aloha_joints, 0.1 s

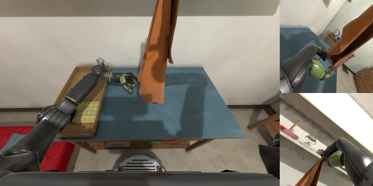R joints 111 28 -53 128 27 -104 65, 423 -71 1366, 90 8 -42, 42 4 91, 0, tips 14 42 124, 26 50 126, 5 43 123, -10 43 56, -22 41 51. L joints 47 25 -43 71 124 -78 1, 450 21 928, -75 -61 -23, -63 78 0, 39, tips 15 -20 124, 24 -74 125, 6 -74 125, -10 -40 66, -21 -39 59. Torso joints 368. Base. Head 0 51. Camera 98 0 1330, 62 0 -78, 0 -100 0
[0.824, 0.443, -0.753, 1.246, 2.157, -1.359, 0.024, 0.41, 0.015, -0.020, 0.124, 0.024, -0.074, 0.125, 0.006, -0.074, 0.125, -0.010, -0.040, 0.066, -0.021, -0.039, 0.059, 1.937, 0.491, -0.931, 2.238, 0.477, -1.817, 1.134, 0.00, 0.014, 0.042, 0.124, 0.026, 0.050, 0.126, 0.005, 0.043, 0.123, -0.010, 0.043, 0.056, -0.022, 0.041, 0.051, 0.368, 0.000, 0.000, 0.000, 0.002, 0.899]

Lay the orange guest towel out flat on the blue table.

[0.783, 0.454, -0.757, 1.329, 2.140, -1.311, 0.054, 0.42, 0.015, -0.019, 0.124, 0.024, -0.075, 0.125, 0.006, -0.075, 0.125, -0.010, -0.040, 0.066, -0.021, -0.039, 0.059, 1.937, 0.491, -0.931, 2.238, 0.477, -1.817, 1.134, 0.00, 0.017, 0.062, 0.115, 0.020, 0.038, 0.120, 0.005, 0.038, 0.119, -0.011, 0.043, 0.056, -0.021, 0.041, 0.051, 0.368, 0.000, 0.000, 0.000, 0.002, 0.897]
